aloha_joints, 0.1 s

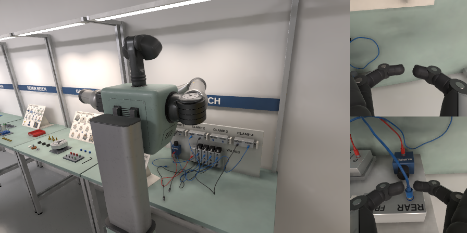R joints 98 -14 -109 79 -71 -4 90, 515 147 234, 26 1 -97, -4 100 0, 12, tips 0 -16 129, 23 103 129, 0 15 131, -23 102 129. L joints 84 75 -96 106 -75 -6 11, 460 432 201, 7 -2 -100, 33 94 0, 11, tips 0 15 129, 23 -103 129, 0 -14 130, -23 -103 129. Torso joints 923. Base. Camera -587 -534 793, 83 47 -31, 48 -87 -5
[1.460, 1.305, -1.678, 1.854, -1.303, -0.104, 0.196, 0.09, 0.000, 0.015, 0.129, 0.023, -0.103, 0.129, 0.000, -0.014, 0.130, -0.023, -0.103, 0.129, 1.707, -0.239, -1.910, 1.371, -1.235, -0.061, 1.578, 0.10, 0.000, -0.016, 0.129, 0.023, 0.103, 0.129, 0.000, 0.015, 0.131, -0.023, 0.102, 0.129, 0.923, 0.000, 0.000, 0.000]

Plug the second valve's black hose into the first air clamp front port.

[1.460, 1.305, -1.678, 1.856, -1.303, -0.105, 0.198, 0.09, 0.000, 0.015, 0.129, 0.023, -0.103, 0.129, 0.000, -0.014, 0.131, -0.023, -0.103, 0.129, 1.722, -0.233, -1.892, 1.395, -1.252, -0.058, 1.594, 0.09, 0.000, -0.015, 0.129, 0.023, 0.103, 0.129, 0.000, 0.014, 0.130, -0.023, 0.102, 0.129, 0.923, 0.000, 0.000, 0.000]
